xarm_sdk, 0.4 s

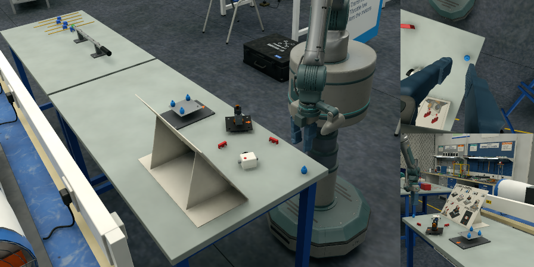R 457 312 112, 0 -1 -100, 0 100 -1, 32. Base. Camera 1262 1044 915, -41 -72 -56, -83 55 -9
arm.set_servo_cartesian([457.5, 312.3, 112.0, -179.5, -0.3, 180.0])
arm.set_gripper_position(304)
base.move(0.0, 0.0, 0.0)

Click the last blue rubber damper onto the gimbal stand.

arm.set_servo_cartesian([457.8, 325.2, 64.7, -180.0, -0.2, 180.0])
base.move(0.0, -0.1, 0.0)
